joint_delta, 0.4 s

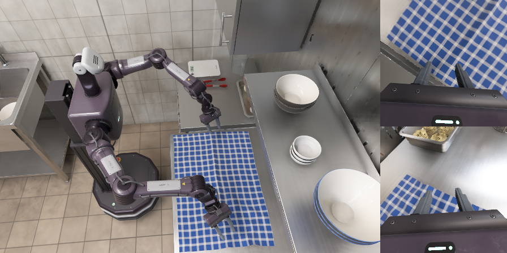R joints 100 63 -106 68 -58 -37 -32, 631 -623 962, 41 -65 -64, -86 -50 -5, 49. L joints 102 9 -107 63 -54 14 -89, 654 -50 937, 27 -35 -90, -87 -50 -7, 50. Torso joints 668. Camera 463 -913 2172, 3 59 -81, 100 -8 -2

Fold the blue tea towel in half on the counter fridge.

R474323560229340488647487 L527386391327447724279486
